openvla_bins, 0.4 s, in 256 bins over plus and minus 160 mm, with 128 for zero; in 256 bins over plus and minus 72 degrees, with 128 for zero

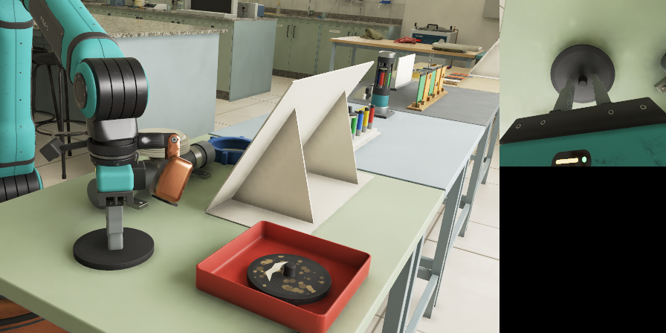R -206 104 754, -7 94 33, -31 -34 89, 33. Camera 386, 7 -94 -33

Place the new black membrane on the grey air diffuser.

128 128 128 128 128 128 0
